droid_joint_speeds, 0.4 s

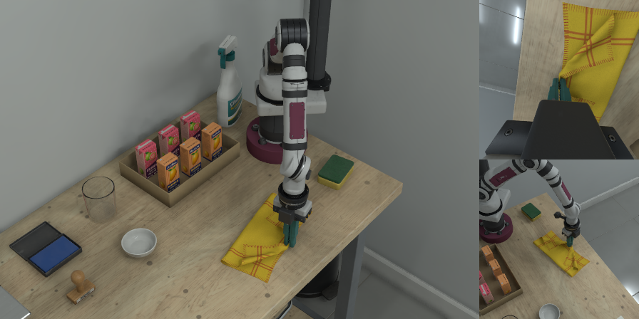R joints 1 42 110 -9 32 24, 379 -6 917, 0 0 -100, -54 -84 0, 2. Camera 1574 -197 2245, -75 4 -66, 6 100 0

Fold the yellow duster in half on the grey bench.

[0.00, -0.06, 0.01, -0.01, 0.06, -0.02, 0.66]
